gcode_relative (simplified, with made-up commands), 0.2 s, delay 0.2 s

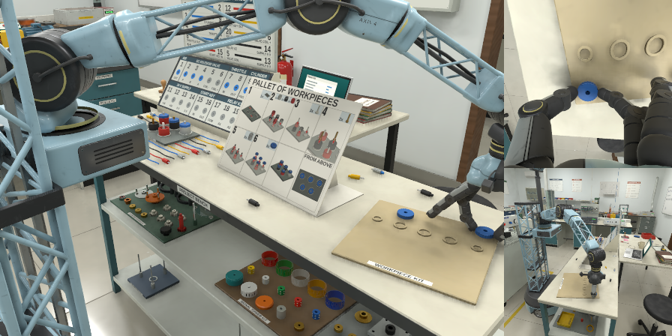R 682 -651 31, 0 1 -100, 4 100 1, 34, tips 0 -30 175, 30 112 167, 0 27 178, -30 112 167. Base. Camera -310 -841 566, 68 62 -41, 67 -74 -1

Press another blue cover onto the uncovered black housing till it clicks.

G91 G1 X-0.1 Y-0.2 Z5.6 A0.0 B0.0 C0.0 S19.9
M100 (index) 0.0 -2.2 1.5
M100 (ring) 0.0 -2.4 1.1
